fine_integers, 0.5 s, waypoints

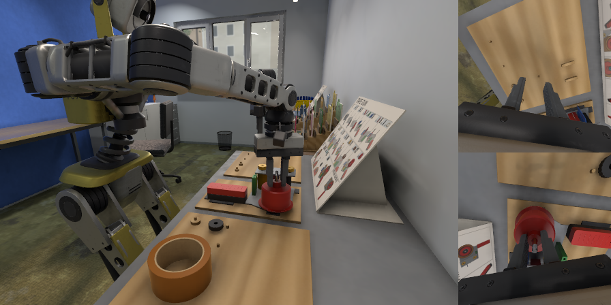R 489 -31 75, 0 0 -100, -94 -35 0, 22. L 404 291 120, 0 1 -100, 85 -53 -1, 33. Base. Camera 542 -583 323, -29 91 -30, 95 30 -2
48895,-3077,7473,25803,-17902,-36,2235,40373,29070,12035,-27461,-15126,-17,3323,0,0,0

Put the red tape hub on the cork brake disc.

48852,-3093,7032,25826,-17912,-40,3735,40395,29049,12118,-27462,-15135,-14,3323,6,3,-3
